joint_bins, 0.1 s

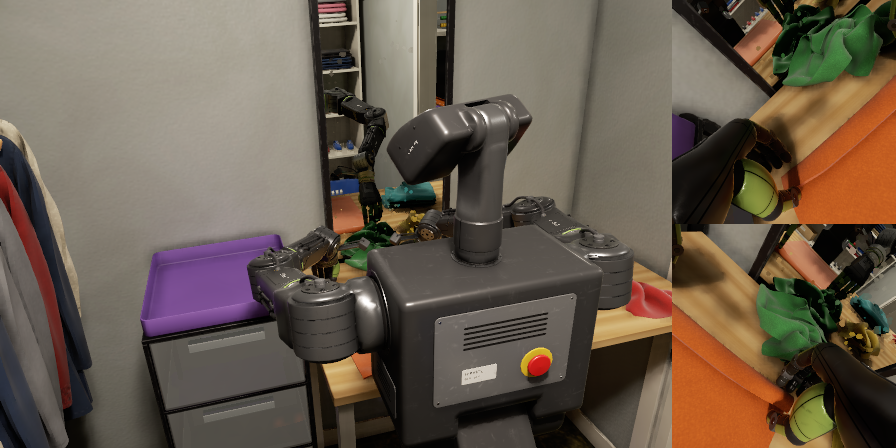R joints 83 20 -105 53 72 -40 40, 691 -142 834, 0 0 -100, 99 14 0, 29, tips 15 24 124, 21 69 125, 4 69 125, -12 69 121, -27 71 109. L joints 75 13 -87 48 57 -48 38, 693 87 834, 0 0 -100, -99 14 0, 29, tips 15 -25 124, 21 -69 125, 4 -69 126, -13 -69 122, -28 -71 110. Torso joints 407. Base. Camera -564 313 1580, 90 -18 -40, -22 -97 -6

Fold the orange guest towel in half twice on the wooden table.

128 127 129 126 129 128 126 104 128 128 128 128 128 128 128 128 128 128 128 128 128 128 128 128 127 128 127 129 128 127 101 128 128 128 128 128 128 128 128 128 128 128 128 128 128 128 128 128 128 128
